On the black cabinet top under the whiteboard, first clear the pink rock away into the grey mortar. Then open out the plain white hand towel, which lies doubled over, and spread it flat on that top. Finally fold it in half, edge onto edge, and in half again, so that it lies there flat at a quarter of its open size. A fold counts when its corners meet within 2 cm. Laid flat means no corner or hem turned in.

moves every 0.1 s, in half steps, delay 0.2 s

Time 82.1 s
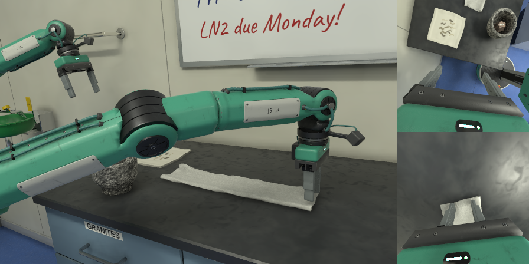C515 R558589423500600500444500417038e471532388 L399533525528595486455500411100e297514527

hold
R497506501
R498516503
R499520504500498500500
R501518503
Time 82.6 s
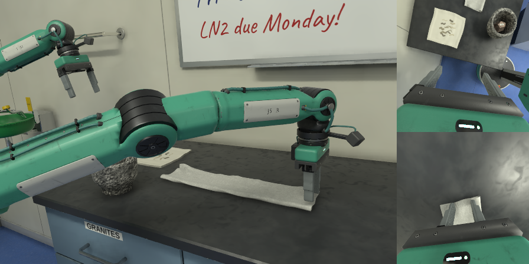C515 R558590423500600500444500417038e471532388 L399533525528595486455500411100e297514527

R499510502
hold
R497508498500500500490
R497508498500500500490
R497508498498500499490
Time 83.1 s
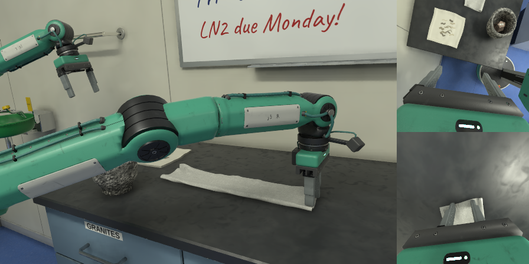C515 R559593424500600500445500416038e472535390 L399533525528595486455500411100e297514527

R497508498498500499490
R497508498499500502491
R497508498499500502491
R497508498500500500495
R495508497500500500495
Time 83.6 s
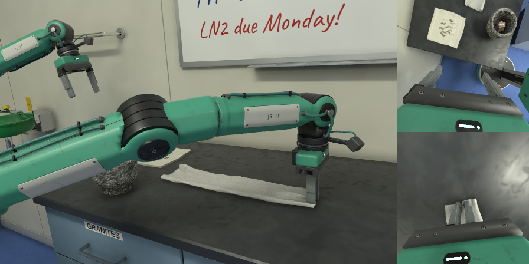C515 R559593424501600500445500416011e472534390 L399533525528595486455500411100e297514527

R495508497
hold
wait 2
R484490506498500499500
R471468514495500497500
R458440522496500492500e481432485
